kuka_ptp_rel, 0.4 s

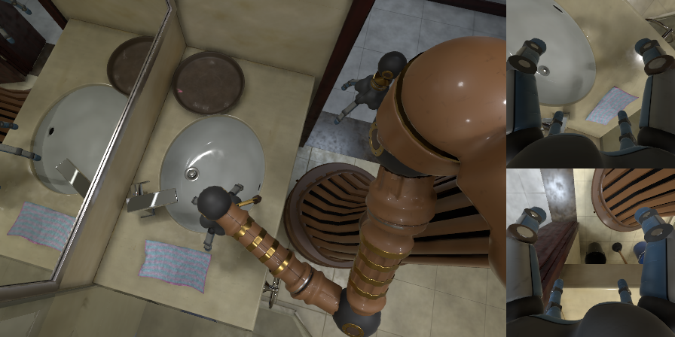R joints -35 -22 4 127 2 -105 -58, 324 -105 875, 0 0 -100, 0 100 0, 195, tips 0 -110 179, 109 0 179, 0 109 179, -109 0 179. L joints -24 -45 63 130 40 -102 13, 199 565 964, 1 0 -100, -84 -55 0, 195, tips 0 110 179, 110 0 179, 0 -110 178, -110 0 179. Torso joints 547. Camera 50 549 1955, 24 -14 -96, -49 -87 1

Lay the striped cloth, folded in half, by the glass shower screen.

END
